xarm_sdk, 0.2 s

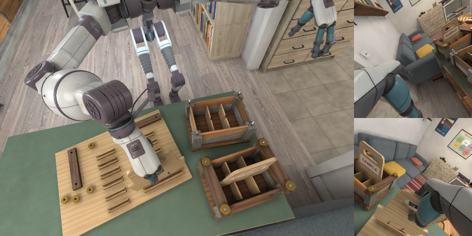R 924 -216 992, 0 0 -100, 100 9 0, 3, tips 21 44 153, 33 66 155, 10 68 155. L 680 498 1046, 0 1 -100, -100 -1 0, 119, tips 21 14 152, 30 -130 154, 6 -130 154. Camera 1088 -155 1523, -49 11 -86, 34 94 -7
right.set_servo_cartesian([924.4, -215.6, 992.4, 180.0, -0.1, 95.4])
right.set_gripper_position(21)
right.move_thumb(20.8, 43.7, 153.0)
right.move_index(33.3, 66.3, 155.1)
right.move_middle(9.6, 67.6, 154.6)
left.set_servo_cartesian([679.7, 498.2, 1045.8, -179.9, 0.4, -89.7])
left.set_gripper_position(850)
left.move_thumb(21.4, 13.5, 151.9)
left.move_index(29.9, -129.6, 153.6)
left.move_middle(5.8, -130.1, 154.5)

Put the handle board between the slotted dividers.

right.set_servo_cartesian([913.1, -190.2, 1023.1, 179.9, -0.1, 93.4])
right.set_gripper_position(0)
right.move_thumb(24.3, 70.7, 142.4)
right.move_index(29.9, 50.8, 148.4)
right.move_middle(8.0, 55.6, 148.5)
left.set_servo_cartesian([679.5, 498.3, 1045.8, -179.8, 0.3, -89.7])
